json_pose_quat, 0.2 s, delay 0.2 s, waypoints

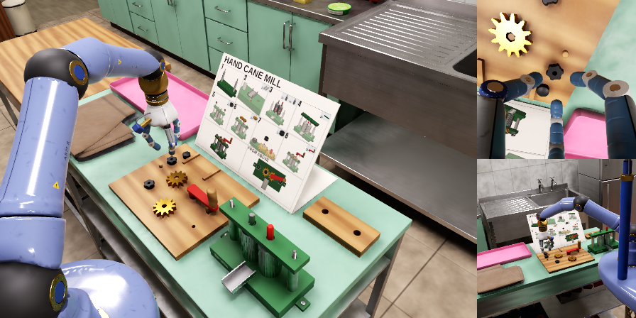R 510 380 66, 0 0 -100, 21 98 0, 42, tips 0 -29 147, 25 14 147, -25 15 146. Base. Camera 116 -414 720, 49 59 -64, 74 -67 -5
{"arm": {"position": [0.510, 0.380, 0.066], "rotation": [0.001, -0.104, -0.995, 0.002], "gripper": 0.042, "thumb": [0.000, -0.029, 0.147], "index": [0.025, 0.014, 0.147], "middle": [-0.025, 0.015, 0.146]}, "base": [0.000, 0.000, 0.000]}

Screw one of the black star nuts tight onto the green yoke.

{"arm": {"position": [0.512, 0.378, 0.031], "rotation": [0.000, -0.050, -0.999, 0.000], "gripper": 0.041, "thumb": [0.000, -0.027, 0.147], "index": [0.024, 0.014, 0.147], "middle": [-0.024, 0.014, 0.147]}, "base": [0.000, 0.000, -0.001]}
